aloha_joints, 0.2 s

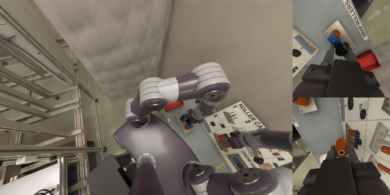R joints 14 15 30 112 0 22 -82, 366 -266 1034, 0 0 -100, 93 -37 0, 38. L joints -40 25 32 102 1 21 -121, 329 -36 991, 0 0 -100, -34 94 0, 43. Torso joints 831. Base. Camera -14 45 1687, 31 33 -89, 73 -69 0
[-0.692, 0.435, 0.565, 1.773, 0.013, 0.369, -2.114, 0.45, 0.244, 0.263, 0.527, 1.960, 0.000, 0.390, -1.438, 0.40, 0.831, 0.000, 0.000, 0.000]

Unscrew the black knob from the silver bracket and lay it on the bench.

[-0.691, 0.430, 0.569, 1.776, 0.014, 0.365, -2.307, 0.45, 0.244, 0.262, 0.527, 1.961, 0.000, 0.390, -1.438, 0.26, 0.831, 0.000, 0.000, 0.000]
